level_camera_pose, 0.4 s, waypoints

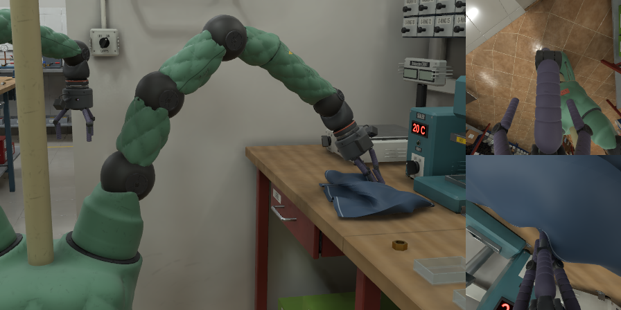R 372 367 1410, 53 84 -10, -82 54 17, 7. L -442 295 1622, 0 100 0, 98 0 18, 102. Camera 1269, 0 21 98, 100 -1 0
R593592602553584490418554517007 L390574655500600500598500518102

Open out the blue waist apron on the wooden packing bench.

R591580606552585489417553517005 L390574656500600500598500518102
